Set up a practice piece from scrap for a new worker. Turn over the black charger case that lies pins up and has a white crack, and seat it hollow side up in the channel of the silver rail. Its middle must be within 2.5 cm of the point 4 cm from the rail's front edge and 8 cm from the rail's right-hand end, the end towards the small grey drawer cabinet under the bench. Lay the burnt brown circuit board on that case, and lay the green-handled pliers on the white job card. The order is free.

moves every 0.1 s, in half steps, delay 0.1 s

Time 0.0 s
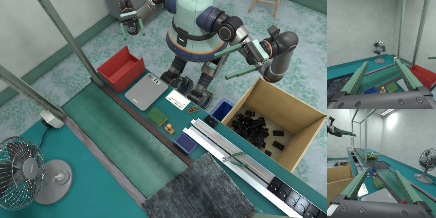C563 R452662429526507404404499473080e428722517 L535630355405507469468494595080e613693389

hold
L500510500501498497500
L502528499501498495500
L505556497504494491500
L507586496508492486500
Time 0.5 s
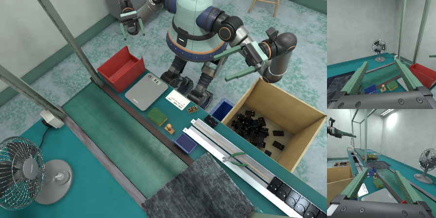C563 R452662429526507404404499473080e428722517 L536634355406510467467494594080e613695389

L507606496509490480500
L509618495510488478500
L510620497510488478500
L510620497510488478500
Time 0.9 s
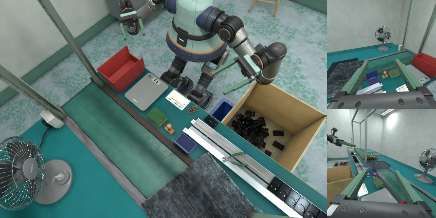C563 R452662429527507404404499473080e428722517 L538657353411525461458493591080e610708395

L510620497510488478500
L510616497510488478500
L510620497510488478500
L511618496510488478500
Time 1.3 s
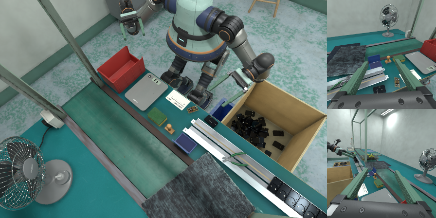C563 R452662429527507404404499473080e428722517 L540683352421541455449494586080e609720407

L512618497512488477500
L511618498512488477500
L508614498508488479500
L507606496508490482500
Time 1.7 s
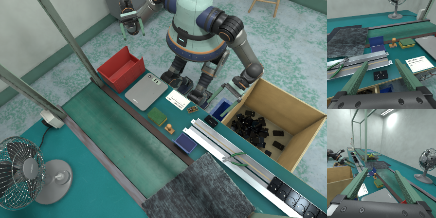C563 R452662429526507404404499473080e428722517 L542709351433557452441497580080e609726421

L503594493506492487500
L495578491504496491500
L491554493
L494534494
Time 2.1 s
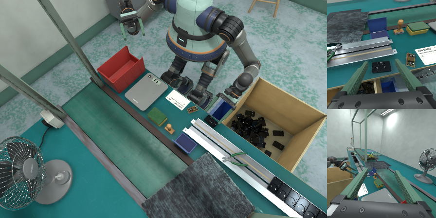C563 R452662429526507404404499473080e428722517 L542728350440564452437500578080e609729430

L496518498
hold
hold
hold
L499502498500498500500
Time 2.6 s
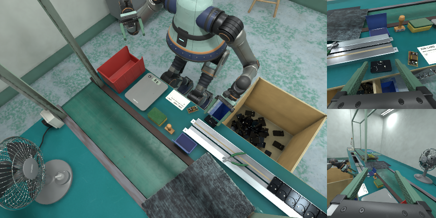C563 R452662429526507404404499473080e428722517 L541732349441564452437500577080e608730432

L497506495
L497508495500498500500
L497508495500496500500
L495506496
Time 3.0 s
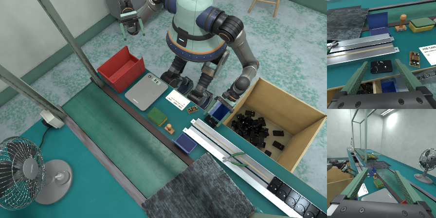C563 R452662429526507404404499473080e428722517 L541733348441564451435500576080e607731432

L495508496500498500500
L499510498
L500510500
L500510500
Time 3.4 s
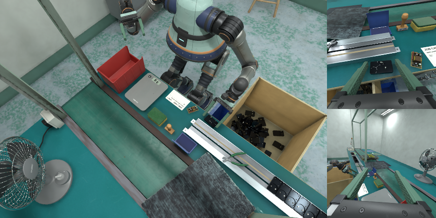C563 R452662429526507404404499473080e428722517 L540735348442564450434500575080e606731432

L500512500
L500512500
L500510500
L500510500
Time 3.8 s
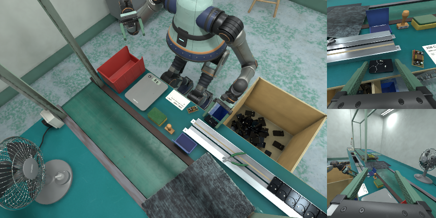C563 R452662429526507404404499473080e428722517 L540737348442564450434500576080e606732433

L500510500
L500500500500500500500
hold
hold
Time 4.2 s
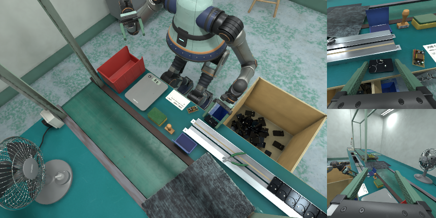C563 R452662429526507404404499473080e428722517 L540738348442564449434501575080e606732434

hold
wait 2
L500500500500500500460
L500500500500500500460
L500500500502500499460
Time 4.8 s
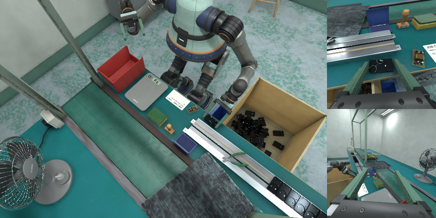C563 R452662429526507404404499473080e428722517 L540738348442564449434500575070e606732434

L498500501502500499490
L500500500500500500490
L500500500500500500490
hold
hold
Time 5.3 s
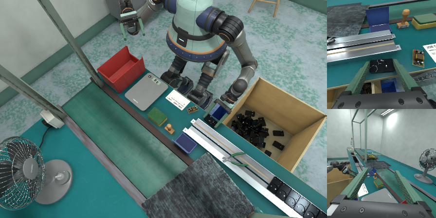C563 R452662429526507404404499473080e428722517 L540738348442565450434500575068e606732434

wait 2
R504506495502500499500 L500494500
R511512487504498500500 L497484502501500502500
R518522475508498498500 L488468507507502503500
R525532467514498496495 L476452514515504505500
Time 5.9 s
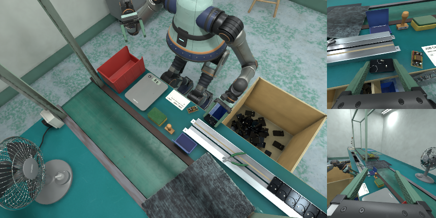C563 R453663427527509404404499473080e429722516 L539735348442565450434499575068e606732433

R535542456518496494500 L455438527528506509500
R541548448519494493492 L436436538538508513500
R544556441522494494500 L419442548543510514500
R546558440524494493497 L408448557549512515500
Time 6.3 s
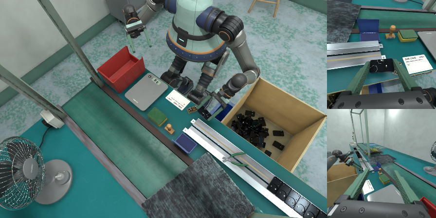C563 R461673417531520407405508470072e429722509 L528723355435569468439477576068e605728417

R547556442524494493500 L401458561550512514500
R549556441524494493500 L396462564551510516500e433492435
R545556443524496493500 L395466567551510516500e421502454
R543554447522496494496 L395464567550512517500e417506466
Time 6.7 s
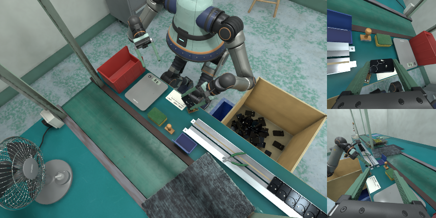C563 R473687403537536415407519468069e434721495 L505713370426567504449441563068e589724397

R538546454518494494500 L405466559546510515500e420508478
R530534464514496496500 L420472550538508513500
R520524474510498497500 L439480538529506510500
R512514486506498499500 L464488521518502508500
